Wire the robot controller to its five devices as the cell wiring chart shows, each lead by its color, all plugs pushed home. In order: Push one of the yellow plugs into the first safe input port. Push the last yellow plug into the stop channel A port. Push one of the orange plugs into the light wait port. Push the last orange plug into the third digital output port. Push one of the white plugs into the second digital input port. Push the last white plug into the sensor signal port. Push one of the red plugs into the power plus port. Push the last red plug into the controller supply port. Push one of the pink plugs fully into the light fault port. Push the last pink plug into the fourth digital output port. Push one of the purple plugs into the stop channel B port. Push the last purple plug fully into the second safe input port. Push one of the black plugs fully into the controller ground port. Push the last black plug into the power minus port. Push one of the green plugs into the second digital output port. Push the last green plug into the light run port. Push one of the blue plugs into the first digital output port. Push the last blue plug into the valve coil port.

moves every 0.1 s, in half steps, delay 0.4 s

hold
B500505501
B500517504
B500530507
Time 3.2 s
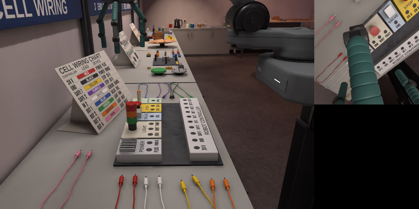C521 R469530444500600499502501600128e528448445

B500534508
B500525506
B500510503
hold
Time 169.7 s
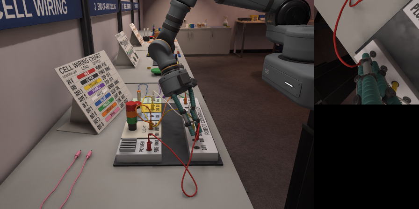C521 R526595426534582453407536495016e532485460

R500512500
R500512502
hold
hold
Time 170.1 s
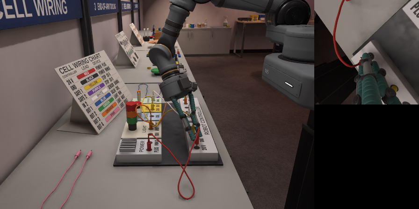C521 R526598426534582453407536495016e532487460

hold
R502504500506500503500
R502504500509498506500
R500502500511498506500
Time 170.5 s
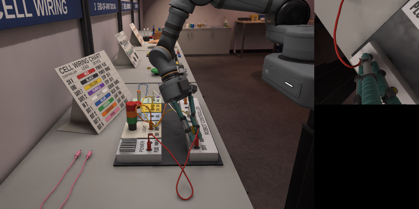C521 R526599426534581453407536495016e531488460

R500502502511498506500
R500506502
R500510502
R500512502
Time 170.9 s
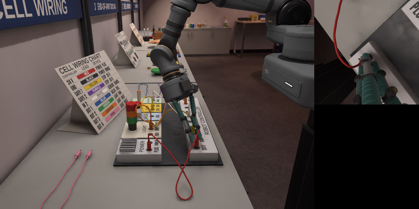C521 R526599426531584456406533496016e532487459

R500516502502500500500
R500518502
R502520502
hold
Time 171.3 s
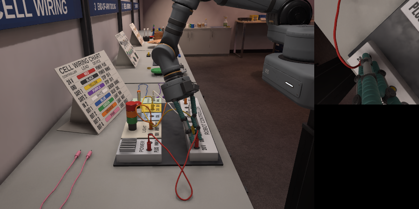C521 R526600426530586459405532497016e533485457

hold
R500504502
R500496502
hold
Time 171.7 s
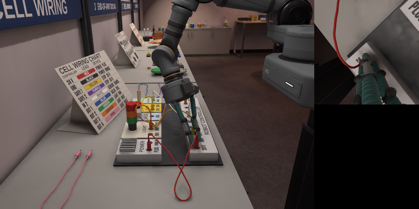C521 R526601426530586459405532497016e533487457

hold
R502496502500500498512
hold
R500496502500500500500
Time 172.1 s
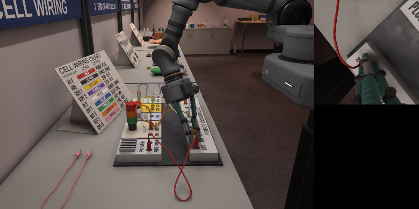C521 R526601426530587460405531497016e533486457

hold
R498498500
R495490505
R492476511
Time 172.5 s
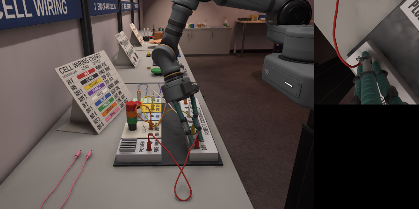C521 R526601426530587460405532497027e533486457

R488460514
R483446518502500498500e511470510
R479430515505498495500
R474416510507498495506
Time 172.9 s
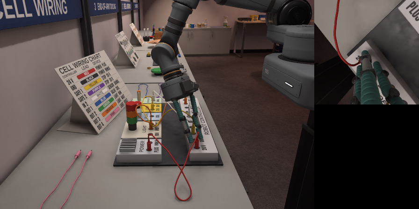C521 R525599427530587460405531497028e533485457

R456416499513498496500
R439428490520498499500
R419450485526496504500
R404472482529494509500
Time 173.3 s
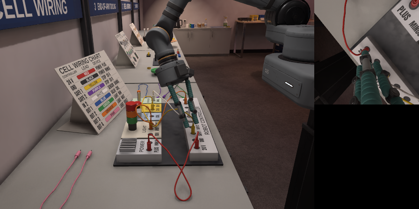C521 R520582431532587463406533498028e536474458

R398488481530496513500
R396496481532498515500e453520440
R400498480534500518500e458524436
R402498480531500519500e463522439
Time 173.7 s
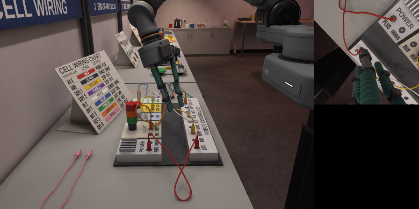C521 R506571429530593477405531501034e533468452

R402498480531502523500
R404498480528504525500
R406500481528504525500
R410506481528504525500
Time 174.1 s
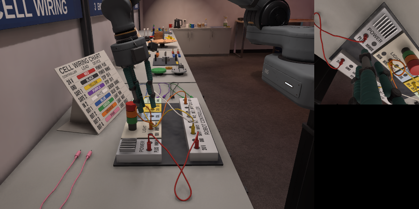C521 R484570425520598500402520506034e522471440

R416520480528504527500
R424536482528504525500
R434558485531502521500
R443578487531502519500e470594432
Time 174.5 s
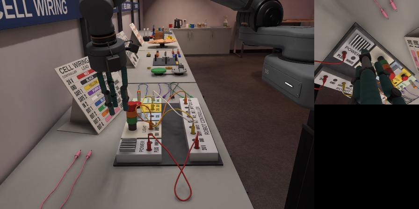C521 R464569421504598521401502511034e514477427

R458592487531500519500e482608436
R469594489529500519500
R479584493522500516500
R487572494514498512500
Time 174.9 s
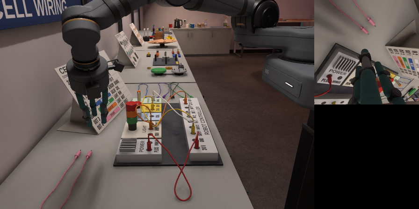C521 R448579418490590542402484513034e506488412

R490554496509498509500
R494536497
R498518498502500502500
R500506500
